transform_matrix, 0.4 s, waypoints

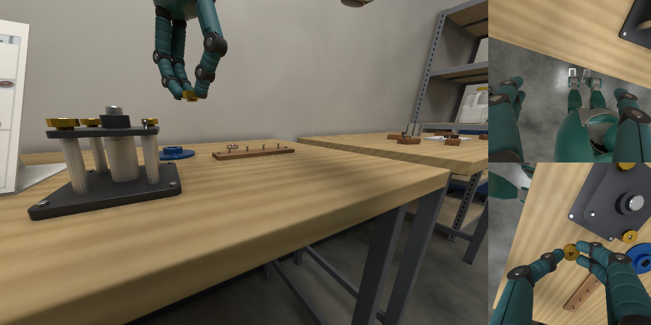R 402 -163 146, -1 0 -100, 96 28 -1, 16, tips 0 -16 145, 12 17 147, -12 17 146. L 330 150 179, 0 0 -100, 0 -100 0, 126, tips 0 75 145, 12 -74 147, -12 -74 147. Base. Camera 170 -60 102, 74 -62 -26, -65 -76 0
right matrix: -0.284 0.959 -0.005 0.402 0.959 0.284 -0.003 -0.163 -0.001 -0.006 -1.000 0.146; gripper: 0.016; thumb: 0.000 -0.016 0.145; index: 0.012 0.017 0.147; middle: -0.012 0.017 0.146
left matrix: 1.000 0.000 -0.001 0.330 0.000 -1.000 0.001 0.150 -0.001 -0.001 -1.000 0.179; gripper: 0.126; thumb: 0.000 0.075 0.145; index: 0.012 -0.074 0.147; middle: -0.012 -0.074 0.147
base: 0.000 0.000 0.000

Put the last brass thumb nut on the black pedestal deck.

right matrix: -0.735 0.678 -0.001 0.424 0.678 0.735 -0.002 -0.108 0.000 -0.002 -1.000 0.145; gripper: 0.002; thumb: 0.000 -0.001 0.139; index: 0.012 0.003 0.142; middle: -0.012 0.006 0.143
left matrix: 1.000 0.001 0.000 0.331 0.001 -1.000 0.000 0.149 0.000 0.000 -1.000 0.178
